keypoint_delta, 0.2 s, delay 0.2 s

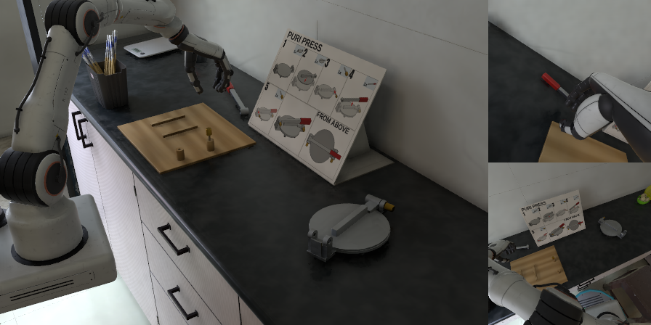R -160 733 1813, 0 100 0, 92 0 39, 34, tips 21 39 177, 30 94 178, 6 95 178, -18 95 172, -39 98 155. Base. Camera 798, -3 49 87, 100 6 0

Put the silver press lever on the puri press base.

R509500505504499502496499497t500500499i500500500m500500500r500499500l500500500 B500500500
